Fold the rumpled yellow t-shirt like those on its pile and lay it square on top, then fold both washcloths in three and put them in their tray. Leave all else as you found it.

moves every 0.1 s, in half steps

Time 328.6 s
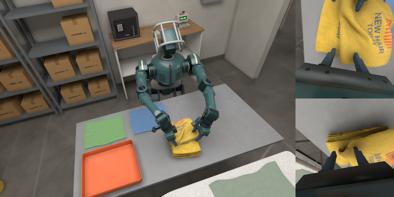C543 R524733397535593492491512599054e476690470 L556735407465594500491496600056e586693480

L498504499
L498504500
hold
R501504498
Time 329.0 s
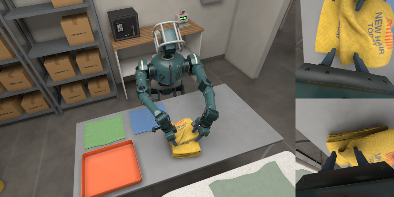C543 R524733397535593492491512599054e476690470 L556735407465594500491496600056e586693480

hold
hold
L500502498
hold
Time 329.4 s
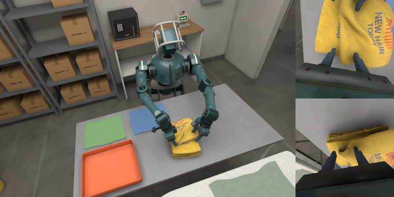C543 R524733397535593492491512599054e476690470 L556736407465594501491496600056e585693480

hold
R502502500498500500460 L500502500500500500460
R502502500498500500460 L500502498500500500460
R500502498500500500460 L500502498500500500460
